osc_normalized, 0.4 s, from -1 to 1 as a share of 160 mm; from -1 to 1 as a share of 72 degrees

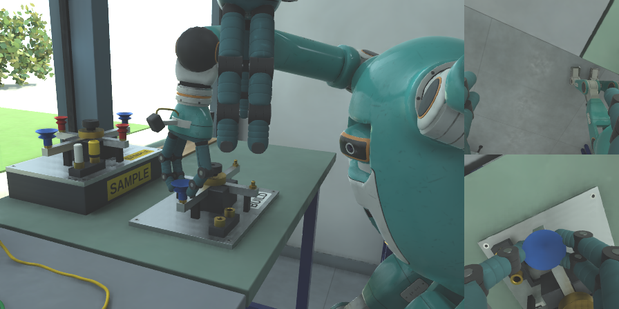R 490 171 911, 9 1 -100, 74 -67 6, 20, tips 0 -19 144, 12 20 146, -12 16 145. L 391 465 1089, 0 0 -100, 0 -100 0, 126, tips 0 75 145, 12 -74 147, -12 -74 147. Base. Camera 390 827 1150, 3 -96 -26, -100 -4 3

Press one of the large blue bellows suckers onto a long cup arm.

[-0.002, -0.004, -0.003, 0.000, 0.000, 0.000, 0.91, 0.000, 0.004, -0.011, 0.000, 0.008, 0.009, 0.000, 0.000, 0.000, 0.000, 0.000, 0.000, 0.000, 0.000, 0.000, -1.00, 0.000, 0.000, 0.000, 0.000, 0.000, 0.000, 0.000, 0.000, 0.000, 0.000, 0.000, 0.000]
